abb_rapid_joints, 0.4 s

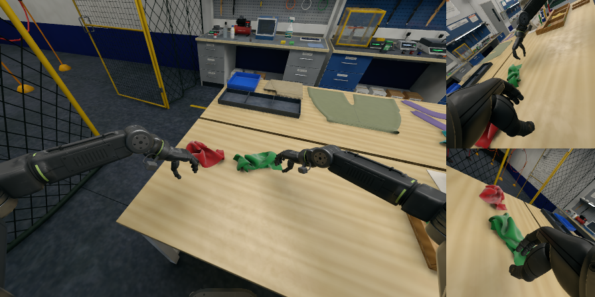R joints 57 57 -75 87 84 -32 -5, 573 -248 81, 3 17 -98, 86 49 11, 26, tips 13 20 104, 18 59 105, 3 60 105, -11 60 102, -23 62 92. L joints 76 55 -87 107 97 -49 -13, 479 127 168, -15 -9 -99, -49 87 0, 44, tips 12 -11 104, 17 -68 105, 4 -67 105, -11 -68 102, -23 -69 92. Torso joints 763. Base. Head 0 45. Camera 135 0 635, 71 0 -71, 0 -100 0
T_ROB_R: MoveAbsJ [56.7,57.2,-75.4,87.4,83.8,-32.4,-4.5], vmax, fine, tool0;
T_ROB_R: g_MoveTo 26.3;
T_ROB_R: Set_thumb [12.7,20.5,104.0];
T_ROB_R: Set_index [17.7,59.0,105.3];
T_ROB_R: Set_middle [3.2,59.7,105.2];
T_ROB_R: Set_ring [-10.6,60.0,102.3];
T_ROB_R: Set_little [-23.3,62.0,92.1];
T_ROB_L: MoveAbsJ [76.0,54.7,-87.2,106.6,97.0,-49.0,-12.6], vmax, fine, tool0;
T_ROB_L: g_MoveTo 43.7;
T_ROB_L: Set_thumb [12.5,-11.3,104.2];
T_ROB_L: Set_index [17.3,-67.8,105.0];
T_ROB_L: Set_middle [3.7,-67.3,105.2];
T_ROB_L: Set_ring [-10.7,-68.1,102.0];
T_ROB_L: Set_little [-23.4,-69.3,91.9];
Set_torso [762.9];
Set_base [0.0,0.0,0.0];
Set_head [0.0,45.0];

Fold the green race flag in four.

T_ROB_R: MoveAbsJ [59.9,46.8,-73.8,68.2,91.8,-39.4,-28.2], vmax, fine, tool0;
T_ROB_R: g_MoveTo 27.3;
T_ROB_R: Set_thumb [12.6,19.3,104.1];
T_ROB_R: Set_index [17.8,58.4,105.3];
T_ROB_R: Set_ring [-10.6,60.7,102.3];
T_ROB_R: Set_little [-23.2,61.8,92.1];
T_ROB_L: MoveAbsJ [76.0,54.8,-87.2,106.7,97.0,-48.9,-12.5], vmax, fine, tool0;
T_ROB_L: g_MoveTo 44.0;
T_ROB_L: Set_thumb [12.6,-10.5,104.2];
T_ROB_L: Set_index [17.2,-68.0,105.0];
T_ROB_L: Set_middle [3.7,-66.8,105.1];
T_ROB_L: Set_ring [-10.6,-68.3,102.0];
T_ROB_L: Set_little [-23.3,-69.3,91.9];
